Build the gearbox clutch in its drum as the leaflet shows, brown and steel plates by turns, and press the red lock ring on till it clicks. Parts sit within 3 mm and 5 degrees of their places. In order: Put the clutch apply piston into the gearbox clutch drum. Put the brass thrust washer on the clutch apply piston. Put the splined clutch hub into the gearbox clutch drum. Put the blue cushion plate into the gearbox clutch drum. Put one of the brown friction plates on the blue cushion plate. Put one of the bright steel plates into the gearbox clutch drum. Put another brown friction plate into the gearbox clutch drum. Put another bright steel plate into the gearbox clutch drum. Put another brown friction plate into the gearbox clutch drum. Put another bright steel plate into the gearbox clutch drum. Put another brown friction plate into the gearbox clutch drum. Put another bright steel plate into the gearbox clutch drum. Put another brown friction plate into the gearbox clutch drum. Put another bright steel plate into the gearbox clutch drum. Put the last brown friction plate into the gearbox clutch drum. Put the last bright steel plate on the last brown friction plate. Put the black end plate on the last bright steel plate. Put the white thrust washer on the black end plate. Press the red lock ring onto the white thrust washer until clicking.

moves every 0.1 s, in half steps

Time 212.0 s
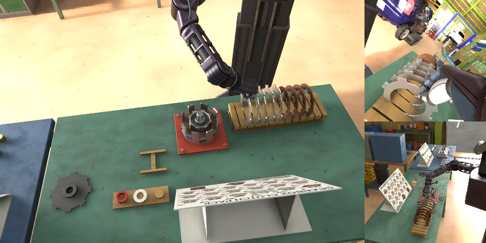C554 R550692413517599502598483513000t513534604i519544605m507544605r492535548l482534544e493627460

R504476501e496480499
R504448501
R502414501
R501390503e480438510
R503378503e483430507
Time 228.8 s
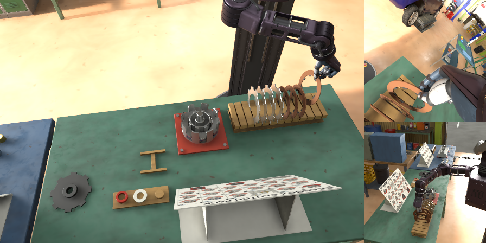C554 R610672420484599498598516513000t513533604i521544605m506544605r492534549l482534544e534621442

R499380502i497492497m498491495r499501499l500501499
R497388501499498502500
R485410501499492508500e499438502
R463448502496484518500e494442504
R445478500494476523500t502517493i498490496r500501499e491440508
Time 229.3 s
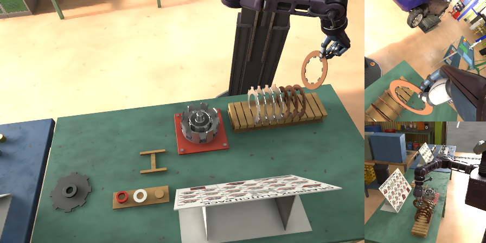C554 R604651420477597494595523520000t513534604i520545605m505544605r491535548l482535543e533605442

R437494500493472527500e490436511
R434500501490470528500e492438512
R434504501488470530500e489448513
R434508501488470530500e489450515
R432510500487470527500e487458514
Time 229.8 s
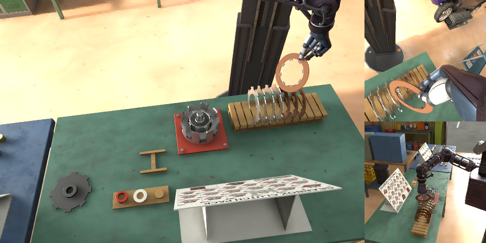C554 R587652419459588478579547539000t513533604i520544605m505544605r491536547l482535543e530591445

R432510502485470526500
R432512502485470526500
R432514502483470526500
R432518502483470526500
R434522503482472523500e470484513
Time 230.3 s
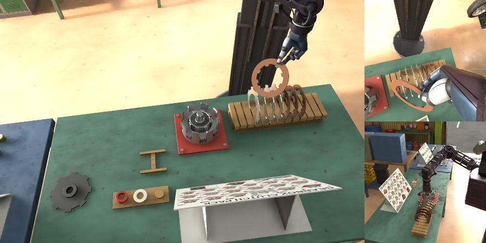C554 R569656418450574454556568548000t513533604i520544605m505544605r491536547l482535543e523586448

R431528504480470523500e470486513
R431532504478470520500e468490514
R430536502477470519500
R430538502477470518500
R432536502475470517500e449518512
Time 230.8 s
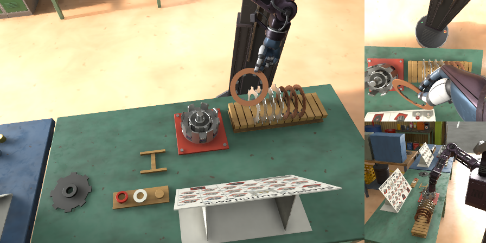C554 R552664417455554429531584545000t513533604i520544605m505544605r491536547l482535543e515585451

R432536502473472516500
R430536502474472514500
R430538502473470512500
R430538502473468512500
R430536502471470511500e414562541
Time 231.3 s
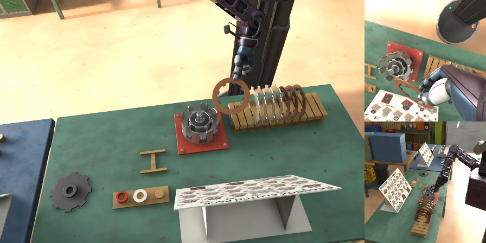C554 R534673416471532410512595530000t512533604i520544605m505544605r491536547l482535543e500592456

R430536502471470509500e400582559
R428538501470470507500e395594580
R429538499468470506500e403588594
R429536499469470504500
R427536498469470504500
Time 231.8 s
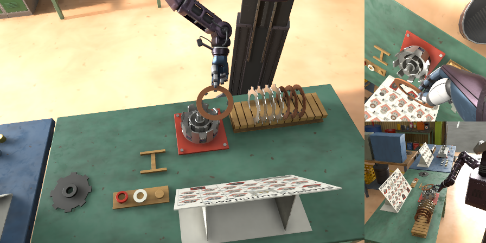C554 R517681416494507400503600507000t512533604i520544605m505544605r491536547l482535543e477611475

R427538497468470502500t501518492e440578621
R429538497468470502500e451584625
R434544501474474502500e472568596
R453552501482482502500e492548548
R477556499491490501500
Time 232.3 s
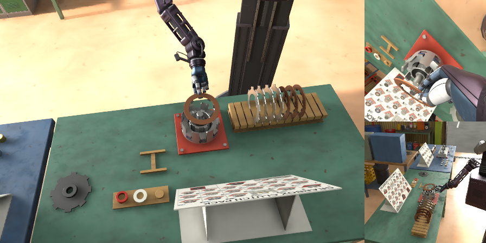C554 R503692415513487402503599487000t512532604i520543605m505544605r491536547l482535543e468627497

R492548497
R498532499
R500514500
R502502501
hold
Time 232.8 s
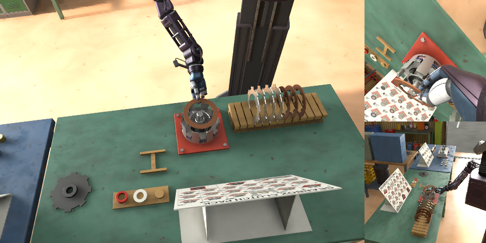C554 R502698415515486402503599486000t512532604i520543605m505544605r491536547l482535543e469632496

hold
hold
hold
R503498499
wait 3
R502502501498500499500
R500506500494500498500
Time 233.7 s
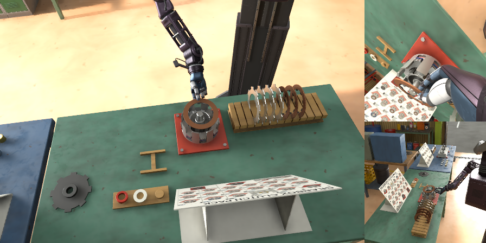C554 R502698415514486402503599486000t512532604i520543605m505544605r491536547l482535543e470632496

R500512500492500497500
R500516500492502497500
R500518500494502498500
R502522501
R502526501503500499500
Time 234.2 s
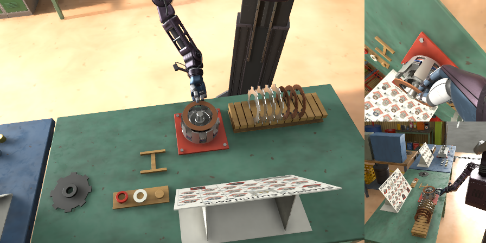C554 R502702415513481403505598481000t512532604i520542605m505543605r491536547l482535543e471637496

R502528501506500500500
R500522500514500503500i498494497m500493496
R500512500522500503500
R501508498528500503500t502520492i498495497m500495497
R501506496532500505500t502521491m499496497
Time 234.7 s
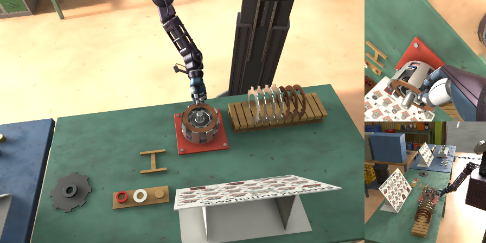C554 R502706415513494401503600495000t512532604i519542605m506542604r491536547l482535543e471635493

R501504496534498505500
R501504498532498505500
R503504499528500505500e506468470
R502504501520500503500
R502504501512500502500
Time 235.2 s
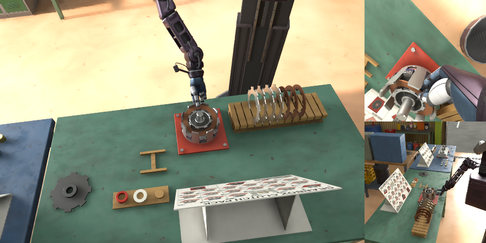C554 R502708415514518403500598519000t512533604i519544605m505543604r491536547l482535543e472626486

hold
R502502501502500501500t502518492i499492497m499494497
hold
hold
Rt501510497i499496498m500497498
R501502503t500501500i499500500m501500500e497508509
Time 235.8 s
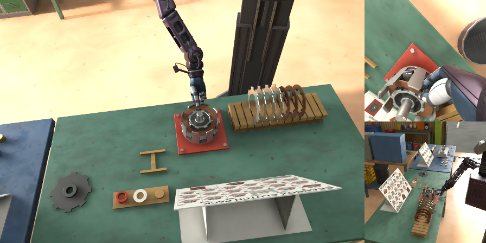C554 R502708415514521403499598521000t512533604i519544605m505543605r491536547l482535543e472625485

Rt500498500i500502500m500502500
R501502504t500498500i500503500m500503500
R502502507
R501502515e494510519
R499500527t500501499m500504501e486508535
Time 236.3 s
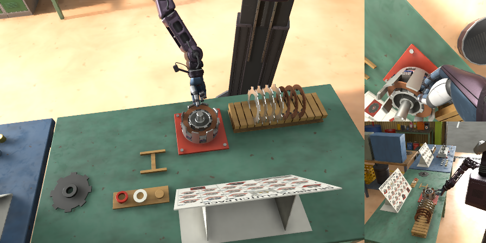C554 R502708416514521403500598521003t512529604i519547605m505543604r491536547l482535543e471626487

R497496535502500501500e483506543
R497482533508500501500t500502499e485486531
R499466527516500503500t500501500i501501500m500502500r500498502l500500502e488464517
R500450519526498505500t500500501m500502500r500498505l500498504e491436501
R501442515532498505500i501502500r500498505l500499503e496428492
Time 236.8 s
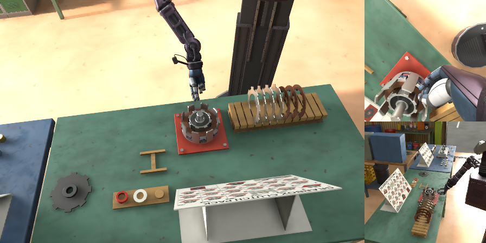C554 R501703424514531406498595531004t512531604i519547605m505547605r491534549l481535545e468620493

R501446509530500504500t501499501r500500503l501498504e499436491
R502460507522500503500r500500502l501499503
R503478505r500500502
hold
R502500501502500501500r500500502l500500501
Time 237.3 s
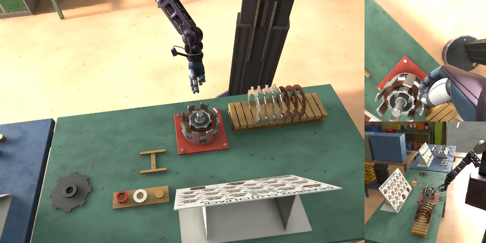C554 R501695425513545412496589545006t513530605i520549605m505548605r492533554l482533549e468610492

Rl500500501
hold
hold
R510496497503506497500t500498500i500502501m500503501
R520492496509512492500e503498491
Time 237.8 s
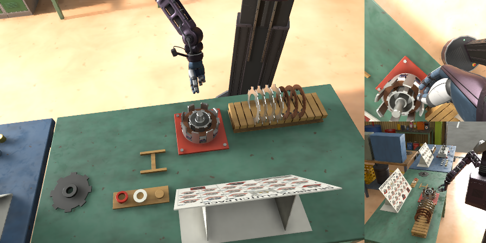C554 R501695425512546412497589546007t513529605i520549605m505549605r492533555l482533550e468610491

R534488494516518489500i500502500e505500485
R541486493522524486500e506508481
R546484490523528482500e511508474
R547484491523528482500e511514474
R547484491525528483500e512514472
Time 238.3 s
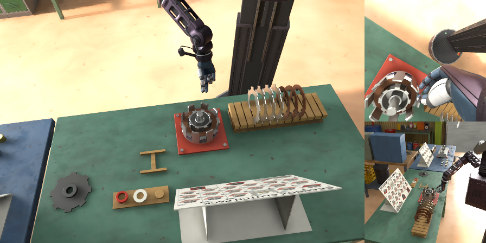C554 R510692423502559419518579559011t513528605i520551605m505551606r492533555l482533550e471612486

R546484490525528483500
R546484490523528481500
R546484490523528482500
R546484490523528482500
R546484490525528483500
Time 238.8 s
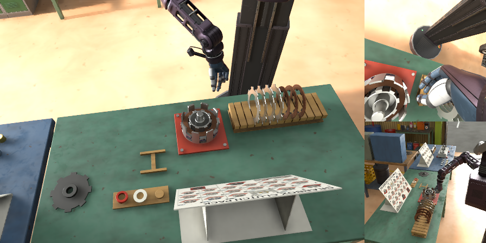C554 R520689421494575434544561566011t513528605i520551605m505551606r492533555l482533550e475612477

R544482489525528481500
R544484489523528482500
R544484489523528482500
R546484490523528482500
R544484489525528483500
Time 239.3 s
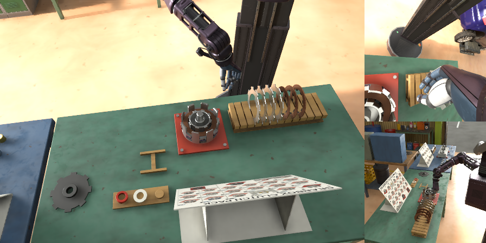C554 R530686419493588452567539563011t513528605i520551605m505551606r492533555l482533550e481612470

R544486489523528482500
R544486489523528482500
R543486491523528482500e520502477
R544484489523528482500
R544484489523528482500
